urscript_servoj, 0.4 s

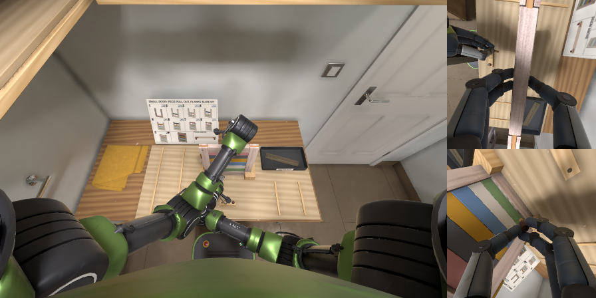R joints -65 -5 87 -73 -89 -67, 396 25 185, 56 -9 -82, -66 54 -51, 0, tips 0 -8 143, 12 15 147, -12 0 143. L joints -38 16 98 -29 -88 -152, 513 -23 329, -5 19 -98, 100 1 -5, 16, tips 0 16 144, 12 -17 146, -12 -17 146. Torso joints 834. Base. Head 0 60. Camera 99 -1 1042, 49 0 -87, 0 -100 0
servoj([-1.1347, -0.0900, 1.5174, -1.2684, -1.5457, -1.1703]) # right
rq_move(255) # right
set_thumb([0.000, -0.008, 0.143]) # right
set_index([0.012, 0.015, 0.147]) # right
set_middle([-0.012, 0.000, 0.143]) # right
servoj([-0.6556, 0.2865, 1.7068, -0.5106, -1.5424, -2.6541]) # left
rq_move(223) # left
set_thumb([0.000, 0.016, 0.144]) # left
set_index([0.012, -0.017, 0.146]) # left
set_middle([-0.012, -0.017, 0.146]) # left
set_torso([0.834])
set_base([0.000, 0.000, 0.0000])
set_head([0.0001, 1.0521])

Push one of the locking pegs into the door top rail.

servoj([-1.2074, -0.0925, 1.4530, -1.7873, -1.4385, -1.1812]) # right
set_thumb([0.000, 0.005, 0.138]) # right
set_index([0.012, -0.007, 0.137]) # right
servoj([-0.6538, 0.2837, 1.7052, -0.5106, -1.5400, -2.6551]) # left
rq_move(252) # left
set_thumb([0.000, -0.001, 0.137]) # left
set_index([0.012, 0.001, 0.138]) # left
set_middle([-0.012, -0.001, 0.140]) # left
set_base([0.000, 0.000, 0.0003])
set_head([0.0015, 1.0520])
